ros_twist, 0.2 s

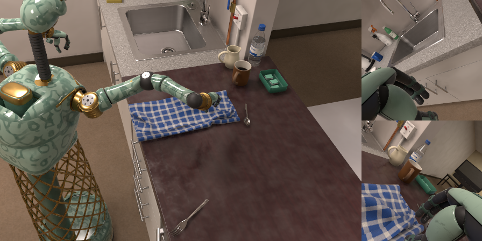R 348 -555 111, 28 4 -96, 92 -31 25, 30, tips 13 18 104, 18 61 105, 4 60 105. L 345 189 103, 0 1 -100, -98 17 0, 22, tips 13 -22 105, 18 -57 106, 4 -57 106. Camera -709 -927 1173, 63 30 -72, 48 -88 5

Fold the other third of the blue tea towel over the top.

right_twist: {linear: {x: -0.087, y: 0.059, z: 0.038}, angular: {x: -0.03, y: 0.38, z: 0.48}}
right_gripper: {position: 0.030}
right_thumb: {thumb_x: 0.000, thumb_y: 0.000, thumb_z: 0.000}
right_index: {index_x: 0.000, index_y: 0.000, index_z: 0.000}
right_middle: {middle_x: 0.000, middle_y: 0.000, middle_z: 0.000}
left_twist: {linear: {x: 0.000, y: 0.000, z: 0.000}, angular: {x: 0.00, y: 0.00, z: 0.00}}
left_gripper: {position: 0.022}
left_thumb: {thumb_x: 0.000, thumb_y: 0.000, thumb_z: 0.000}
left_index: {index_x: 0.000, index_y: 0.000, index_z: 0.000}
left_middle: {middle_x: 0.000, middle_y: 0.000, middle_z: 0.000}
